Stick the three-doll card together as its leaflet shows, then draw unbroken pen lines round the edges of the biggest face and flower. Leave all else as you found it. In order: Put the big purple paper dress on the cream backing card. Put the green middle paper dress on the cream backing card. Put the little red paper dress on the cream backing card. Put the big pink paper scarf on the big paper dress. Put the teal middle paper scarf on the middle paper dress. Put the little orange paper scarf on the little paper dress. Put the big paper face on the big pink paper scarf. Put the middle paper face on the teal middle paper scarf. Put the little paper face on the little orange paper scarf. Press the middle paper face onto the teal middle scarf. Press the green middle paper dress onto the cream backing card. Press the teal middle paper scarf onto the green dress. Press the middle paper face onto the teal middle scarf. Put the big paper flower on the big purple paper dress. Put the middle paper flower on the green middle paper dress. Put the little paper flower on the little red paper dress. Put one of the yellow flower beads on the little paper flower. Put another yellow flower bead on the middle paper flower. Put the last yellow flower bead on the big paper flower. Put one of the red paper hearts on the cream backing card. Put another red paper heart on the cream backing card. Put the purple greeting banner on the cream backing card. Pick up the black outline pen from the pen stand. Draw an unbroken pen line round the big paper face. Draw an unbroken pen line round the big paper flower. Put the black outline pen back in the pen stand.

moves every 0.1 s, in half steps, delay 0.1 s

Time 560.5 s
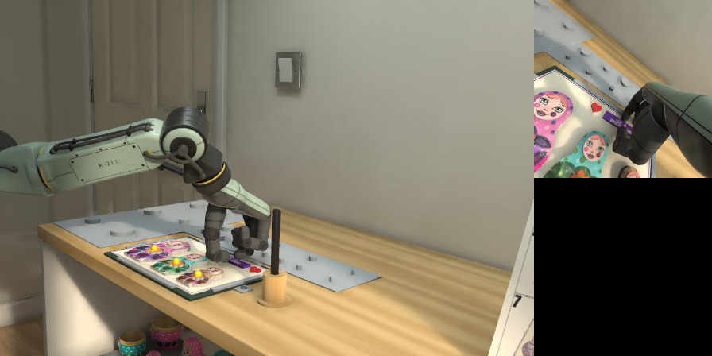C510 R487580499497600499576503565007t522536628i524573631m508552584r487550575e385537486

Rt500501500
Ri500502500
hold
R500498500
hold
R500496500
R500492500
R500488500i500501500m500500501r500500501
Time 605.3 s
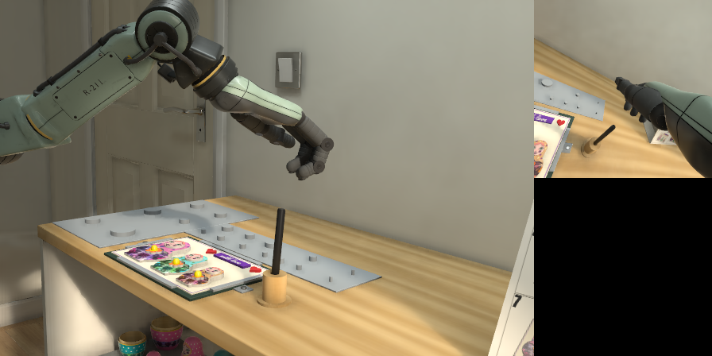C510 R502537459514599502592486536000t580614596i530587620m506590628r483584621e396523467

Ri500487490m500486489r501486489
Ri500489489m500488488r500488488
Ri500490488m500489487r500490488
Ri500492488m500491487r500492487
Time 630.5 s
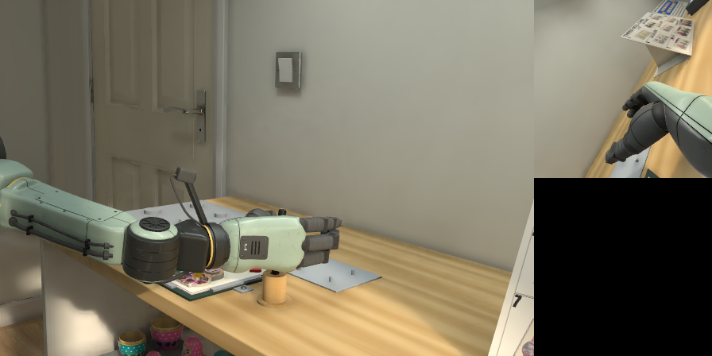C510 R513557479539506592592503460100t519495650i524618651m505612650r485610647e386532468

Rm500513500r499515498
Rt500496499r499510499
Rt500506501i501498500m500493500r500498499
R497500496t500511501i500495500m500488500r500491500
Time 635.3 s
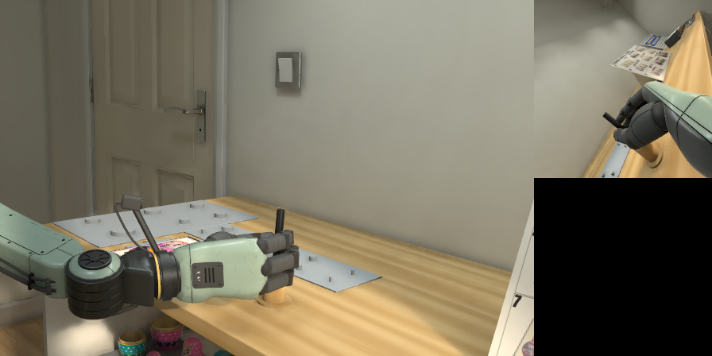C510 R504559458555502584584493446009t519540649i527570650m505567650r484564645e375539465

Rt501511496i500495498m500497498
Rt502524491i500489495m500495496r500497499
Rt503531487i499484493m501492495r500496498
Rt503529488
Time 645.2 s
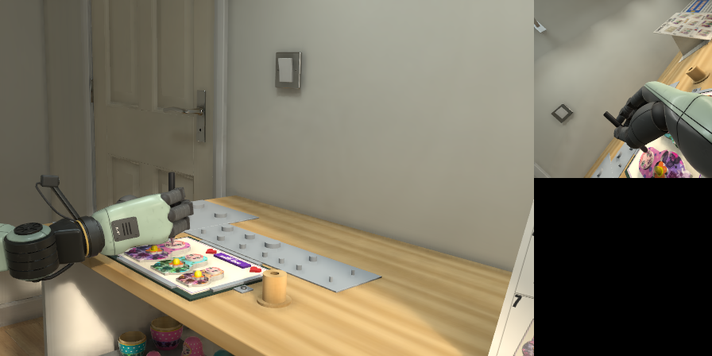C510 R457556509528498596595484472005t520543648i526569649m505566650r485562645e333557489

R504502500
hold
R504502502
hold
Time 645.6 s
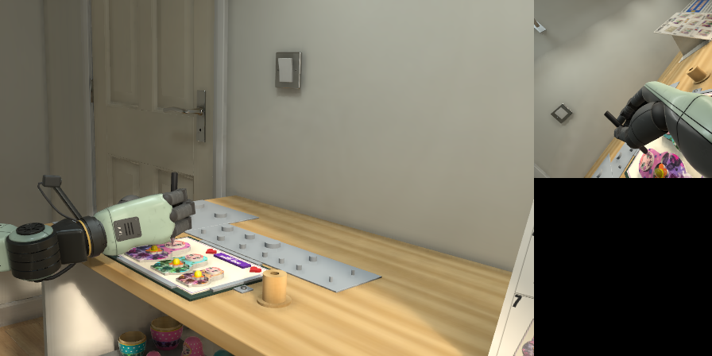C510 R458556509528498596595484472005t520543648i525570649m505566649r485561644e334557489

R504502502
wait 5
Ri501482493r500499499
hold
R503500499
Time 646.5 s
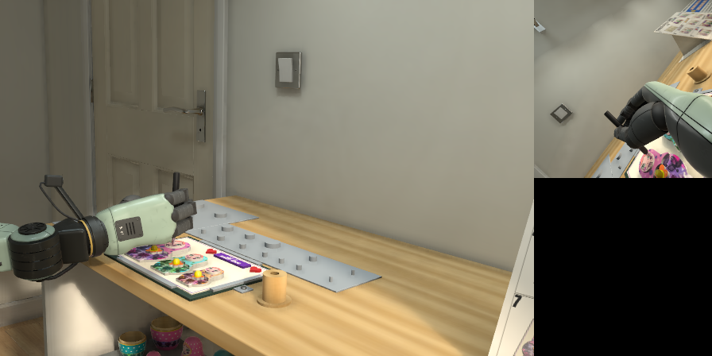C510 R458556509528498596595484472005t520543648i526570650m505566649r485561644e334557489

R503500499
hold
hold
hold
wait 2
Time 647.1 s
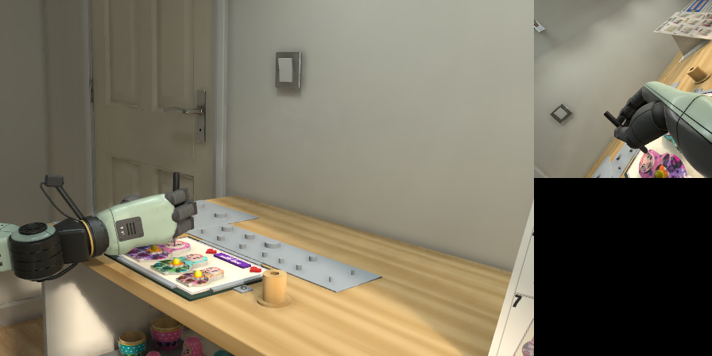C510 R459556509528498596595484472005t520543648i526570650m505566650r485562644e334557489

R502500501
hold
R504500502
Rr500499500
R501500503
R501500503
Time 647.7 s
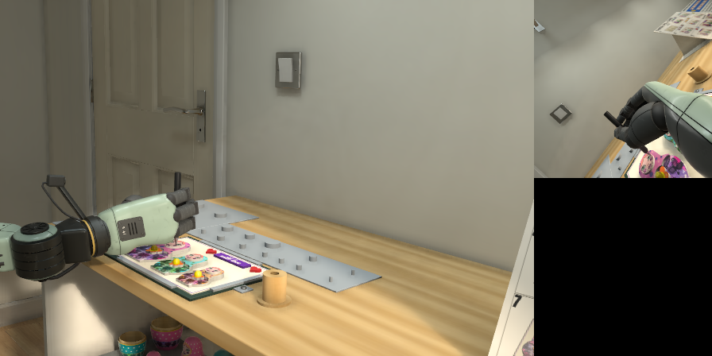C510 R459556509528498596595484472005t520544648i526570650m505566650r484562644e335557489

R503500504
hold
R502500501
R502500501
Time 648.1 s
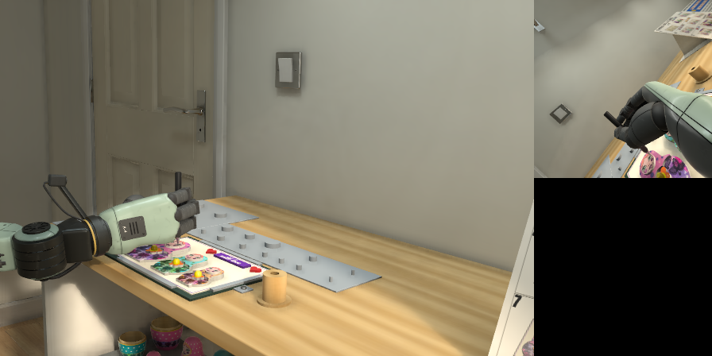C510 R460556509528498596595484472005t520544648i526570650m505566650r484562645e335557489

R503500504
R503500504
hold
R501500503
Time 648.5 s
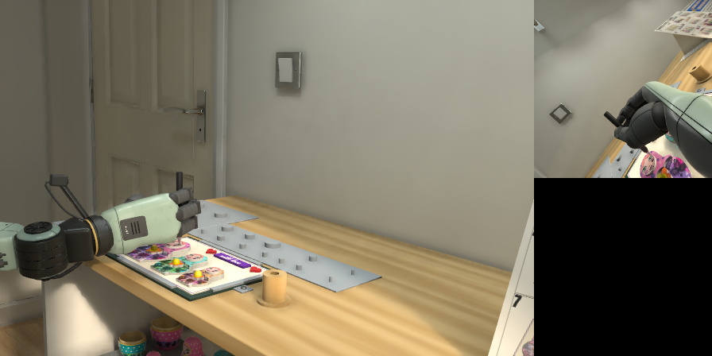C510 R460556510528498596595484472005t519544648i526570650m505566650r484563645e335557488

hold
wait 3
R502500501
R504500502
R503500504
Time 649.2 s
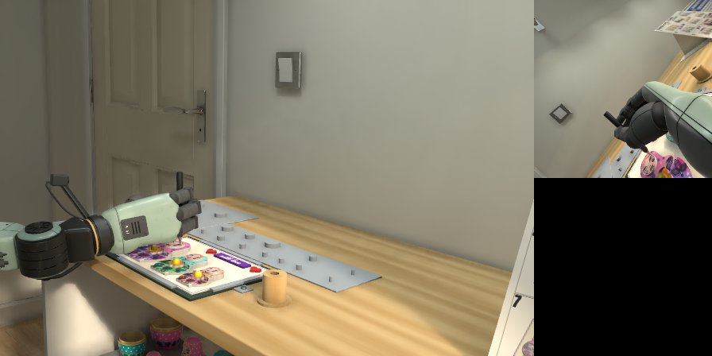C510 R461556510528498596595484472005t519544648i526570650m505566650r484563645e336557488

hold
R501500503
R503500504
hold
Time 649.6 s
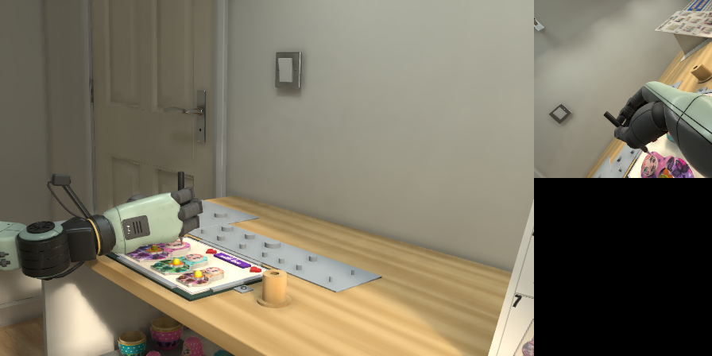C510 R461556511528498596595484472005t519544648i526569650m505567650r484563645e336557488

R501500503
hold
R501500503
hold
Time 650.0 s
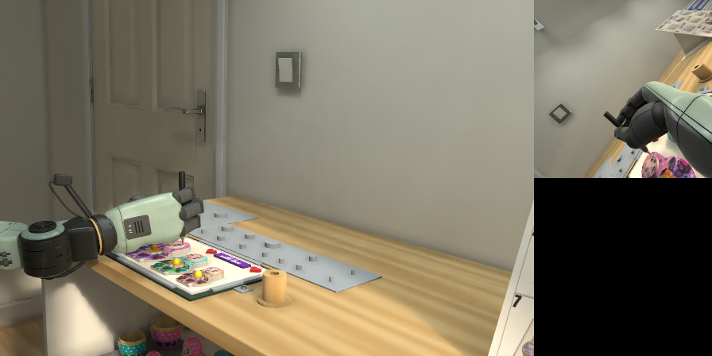C510 R461556511528498596595484472005t519544648i526569650m505567650r484563645e336557489

R501500503
R501500503
R501500503
R501500503
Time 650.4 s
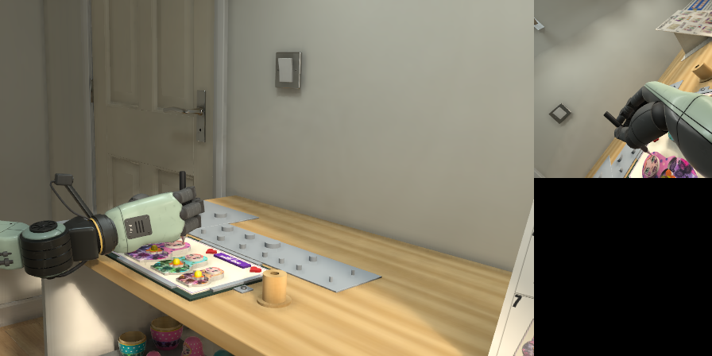C510 R462556512528498596595484472005t519544648i526569650m505567650r484563645e336557489

hold
R498500504
R500500504
hold
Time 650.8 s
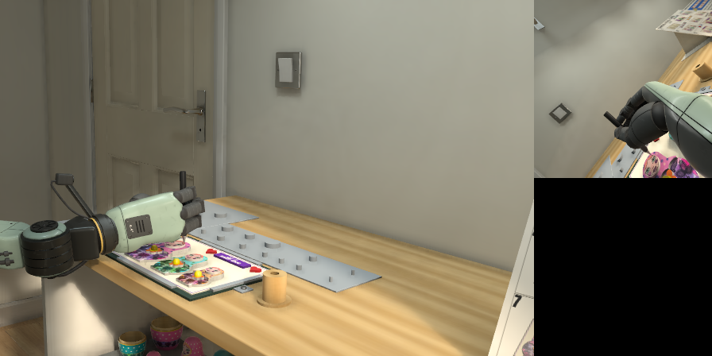C510 R461556512528498596595484472005t519544648i526569650m505567650r484563645e336557489

hold
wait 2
R499500502
R498500504
R498500504
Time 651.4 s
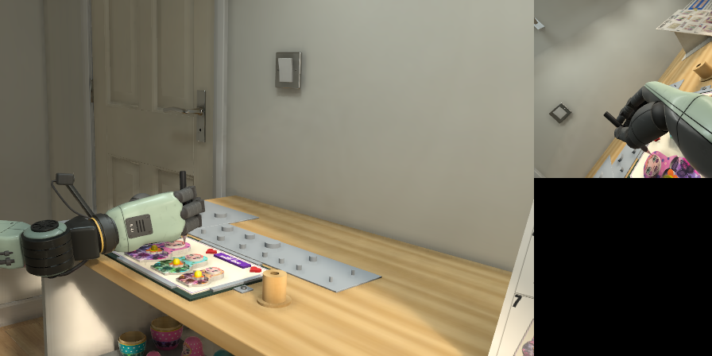C510 R461556513528498596595484472005t519544648i526569649m505567650r484563645e336557489

R498500504
R498500504
hold
R499500502
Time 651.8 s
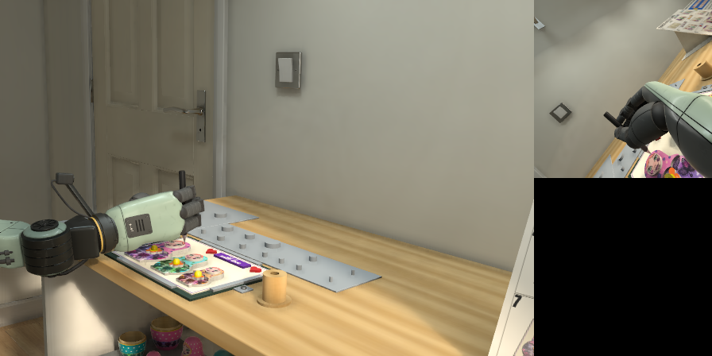C510 R461556513528498596595484472005t519544648i526569649m505567650r484563645e335557489

R498500504
hold
R498500504
hold
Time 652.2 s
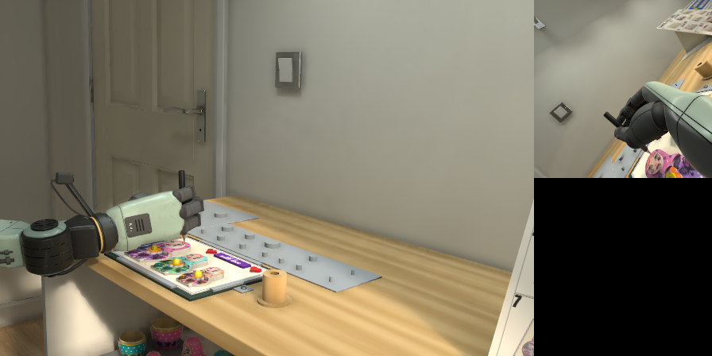C510 R461556514528498596595484472005t519544648i526569649m505567650r484563645e335557489

R499500502
R498500504
hold
R498500504
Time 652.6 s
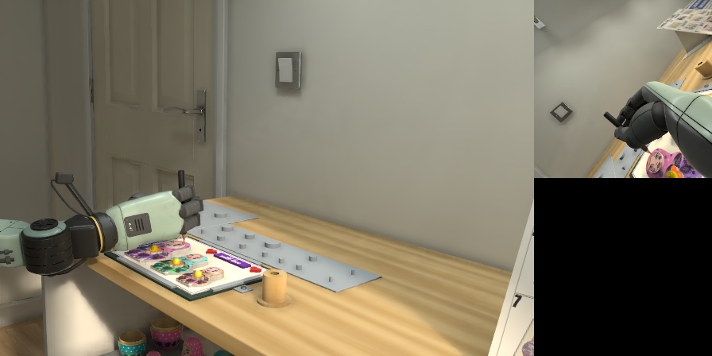C510 R461556515528498596595484472005t519544648i526569649m505567650r484563645e335557489

hold
R499500502
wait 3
R499500502
R498500504t500527489m501491496
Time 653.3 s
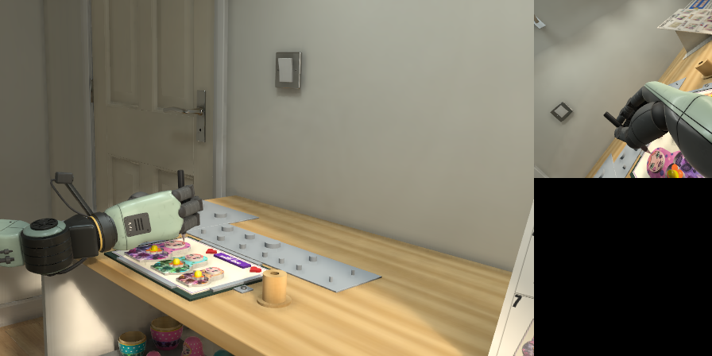C510 R460556515528498596595484472005t519544648i526569649m505567650r484564645e334557489

hold
R497500501
R497500501
R497500501
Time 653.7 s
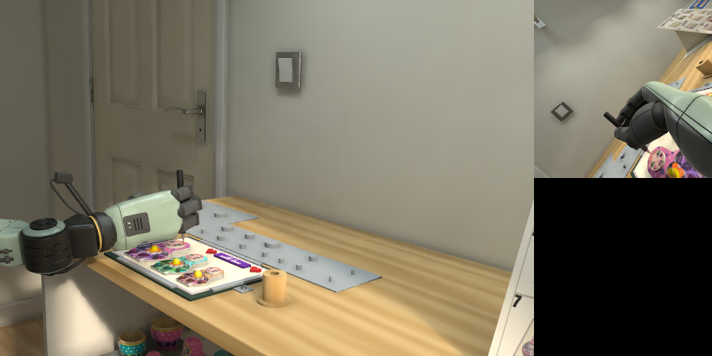C510 R460556516528498596595484472005t519543648i527569649m506567650r484564645e334557490

R496500503
hold
R498500504
hold
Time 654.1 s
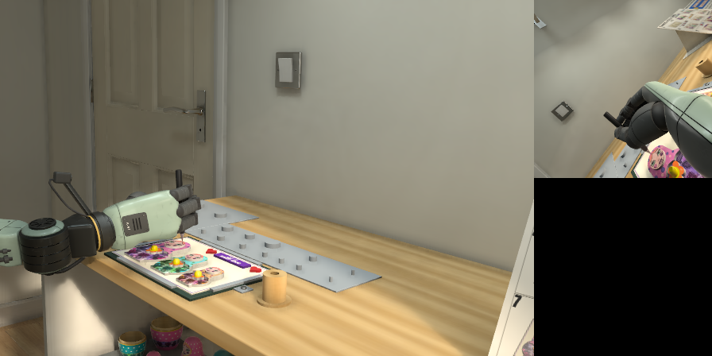C510 R459556516528498596595484472005t519543648i527569649m506567650r484564645e333557490

R497502501
R497502501
hold
R498500504
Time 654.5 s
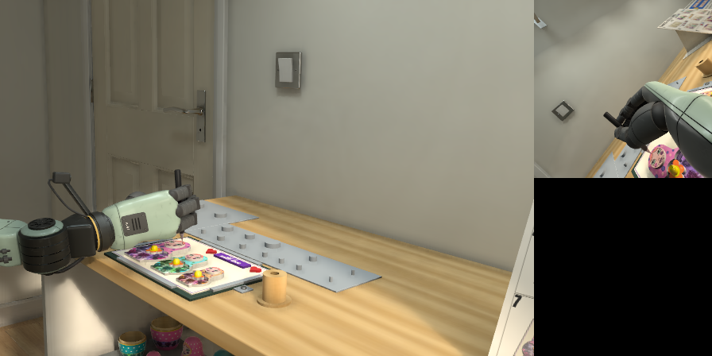C510 R459556516528498596595484472005t519543648i527569649m506567650r484564645e333557490

R496502503
Rt501527489
R497502501
hold
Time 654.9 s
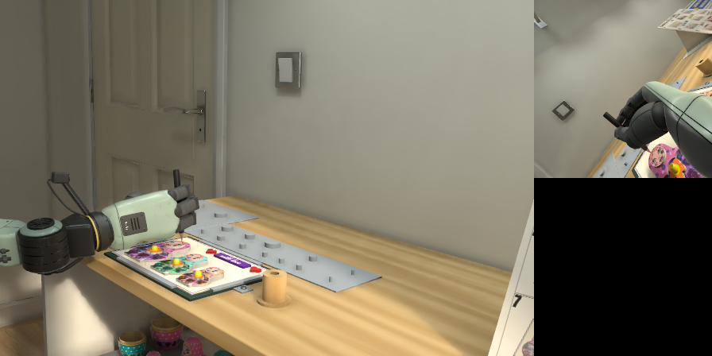C510 R458556516528498596595483472005t519543648i527569649m506567650r484564645e332557490

R496500503
hold
R499502502
hold
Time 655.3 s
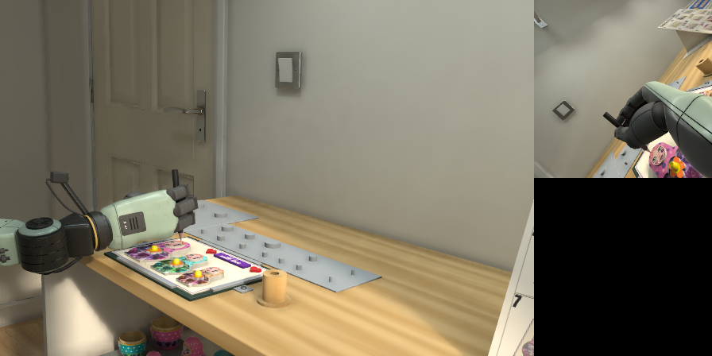C510 R458556517528498596595483472005t519543648i527569649m506567650r484564645e332557490

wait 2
R499500502
R497500501
hold
R497502501
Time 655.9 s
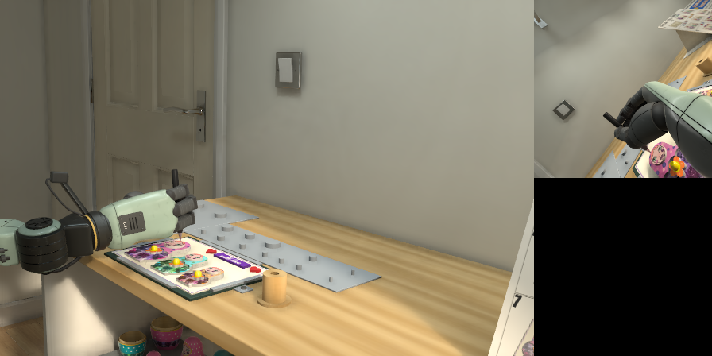C510 R458556517528498596595484472005t519543648i527569649m506567650r484564645e331557490

hold
R497500501
R497500501
R497500501
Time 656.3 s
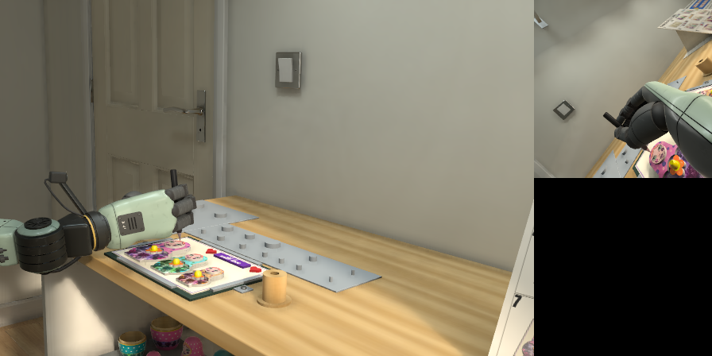C510 R457556517528498596595484472005t519543648i527569649m506567650r484564645e331557490

R497500501t502527488m500491495
R497500501
R496500500
hold
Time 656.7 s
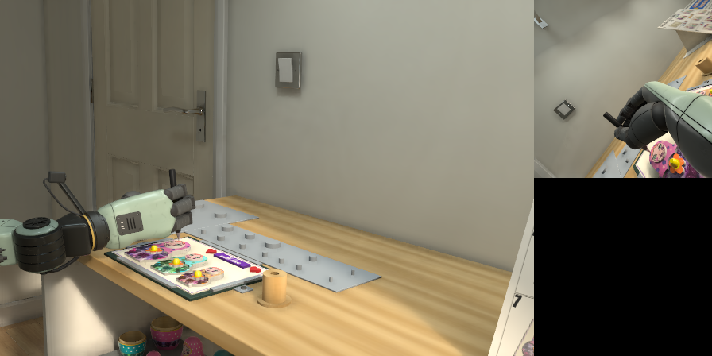C510 R457556517528498596595484472005t519543648i527569649m506567650r484564645e330558491

R497500501
R497500501
R497500501
R497500501
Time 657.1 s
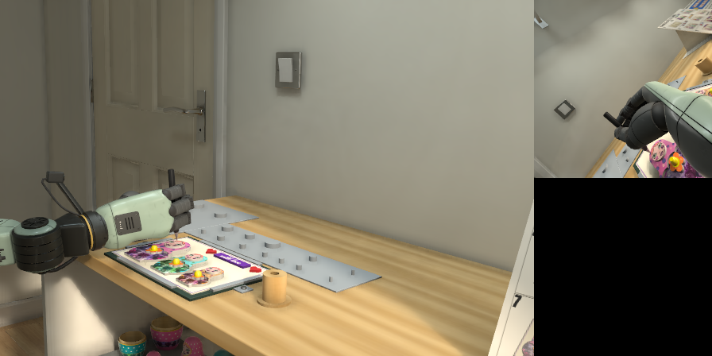C510 R456556517528498596595484472005t519543648i527569649m506567650r484564645e330558491

R496500500
hold
hold
hold
hold
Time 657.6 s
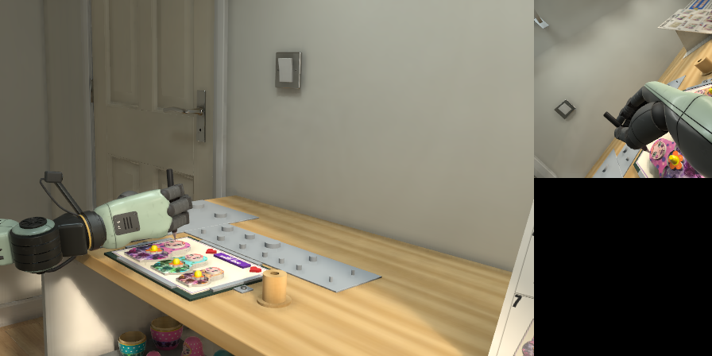C510 R455556517528498596595484472005t519543648i527569649m506567650r484564645e329558491

hold
R497500501
R496502500
R496500498
R496500498
hold
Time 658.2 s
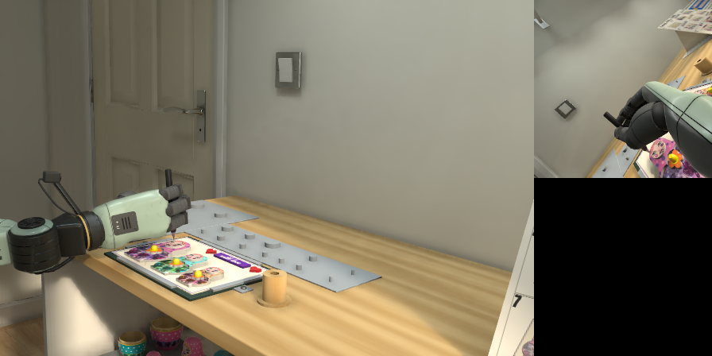C510 R455556517528498596595484472005t519543648i527569649m506567650r484564645e328558491

R498500499
R498500499
R498500499t503527489r500496498
R496500498
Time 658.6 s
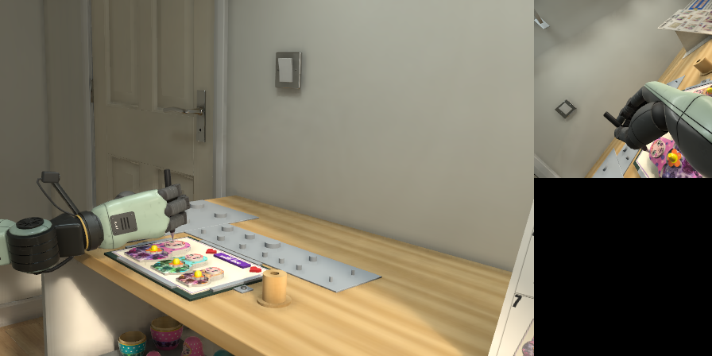C510 R454556517528498596595484472005t519543648i527569649m506567650r484564645e328558491

hold
R496500498
hold
R496500498
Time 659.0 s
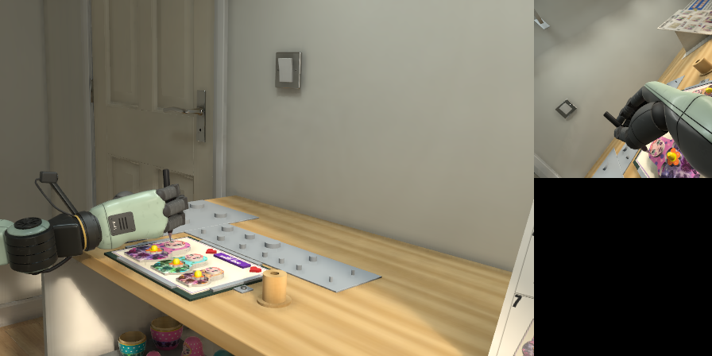C510 R454556517528498596595484472005t520543648i527569649m506567650r484563645e327558491

hold
R496500498
hold
hold
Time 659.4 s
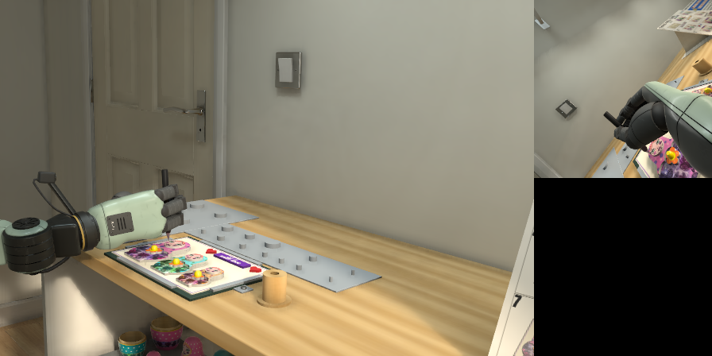C510 R453556516528498596595484472005t520543648i527569649m506567649r484563644e327558491

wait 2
R500498500
Rt502527489r500498499
R498498499
R500498500
R504498502
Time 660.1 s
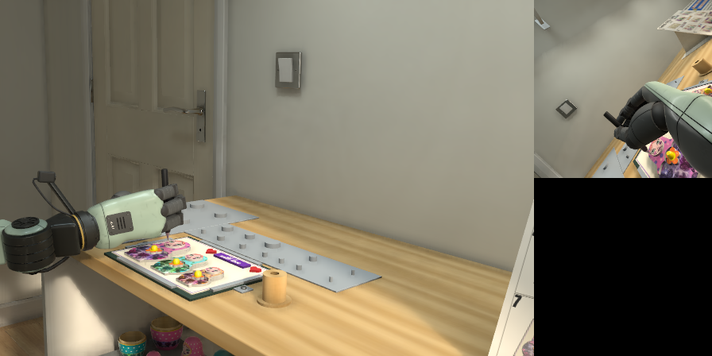C510 R453555516528498596595484472005t520543648i527569649m506567649r484563644e327558491

R507498503
R510500503
R508500502
R504500502
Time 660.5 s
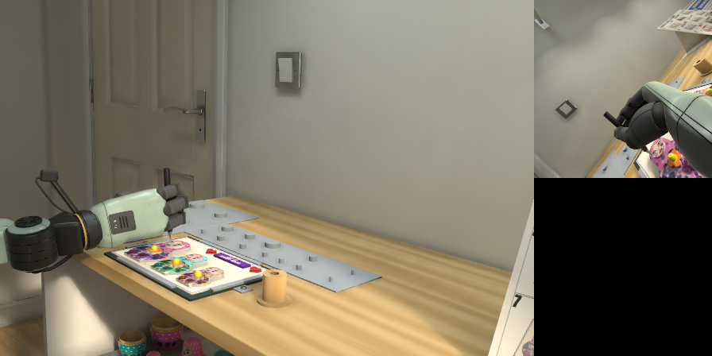C510 R455555517528498596595484472005t520543648i527569649m506567649r483563644e328558491

hold
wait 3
R501500503
R501502503
hold
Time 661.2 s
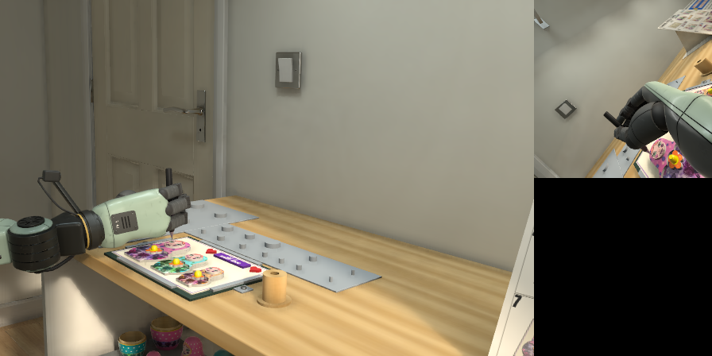C510 R455555517528498596595484472005t520543648i527569649m506567649r483563644e329558491

R501502498
hold
hold
R499500502
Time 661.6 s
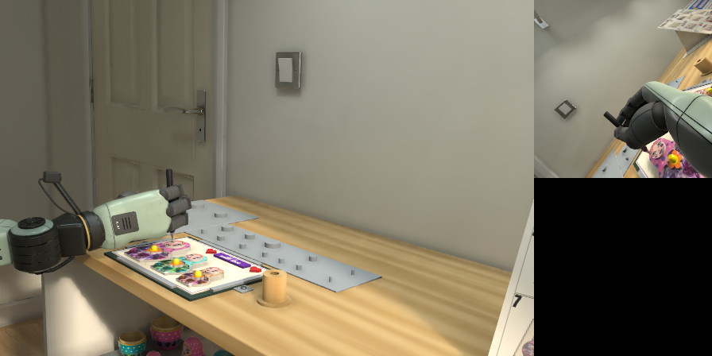C510 R455556517528498596595484472005t520543648i527569649m506567649r483563644e329558491

hold
R498500499
R496500498
hold
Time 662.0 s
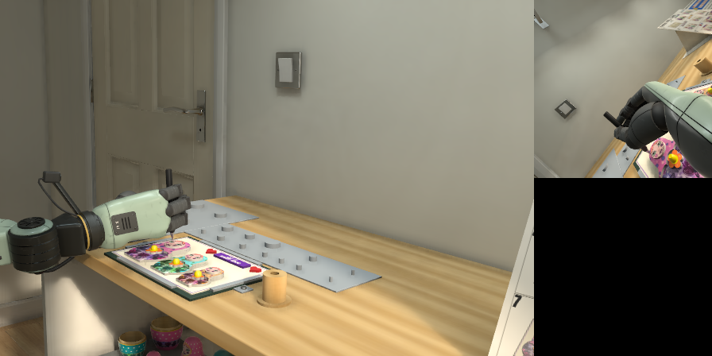C510 R455556517528498596595484472005t520543648i527569649m506567649r483563644e328558491

R498500499
R496500498
hold
R498500499
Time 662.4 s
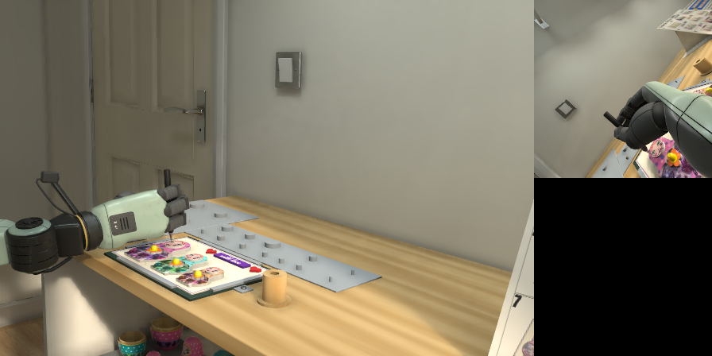C510 R454556517528498596595484472005t520543648i527569649m506567649r483563644e328558491

R498500499
R497500496
R497500496
hold
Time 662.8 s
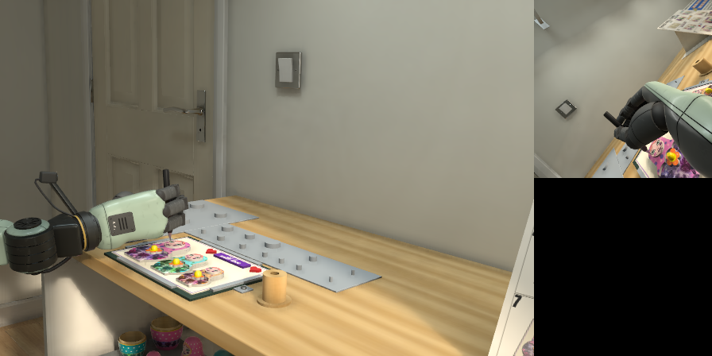C510 R454556516528498596595484472005t520543648i527569649m506567649r483563644e328558491

R498502499
R497502496
hold
R499500497t501527489m500491495
